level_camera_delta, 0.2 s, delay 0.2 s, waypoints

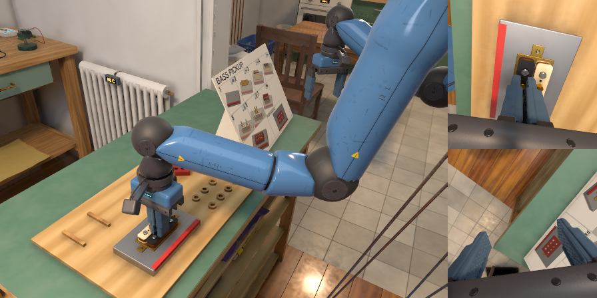R 333 410 986, 0 100 0, -95 0 -30, 94. L -109 535 513, 0 100 0, -87 0 50, 8. Base. Camera 598, 3 54 84, 100 -5 0

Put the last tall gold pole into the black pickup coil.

R500500500 L500502499500501500492 B500500500
